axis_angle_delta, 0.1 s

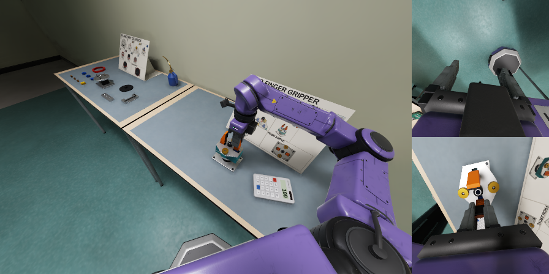R 428 -228 948, -1 0 -100, 59 -80 -1, 19. L 399 481 1074, 0 0 -100, 0 -100 0, 94. Base. Head -15 48. Camera 126 -20 1358, 65 -17 -74, -26 -97 0

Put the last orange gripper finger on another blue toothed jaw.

right position: 0.0 0.0 -0.2; rotation: 0.06 -0.78 0.62 0.1; gripper: 0.0
base: 0.0 0.0 0.0
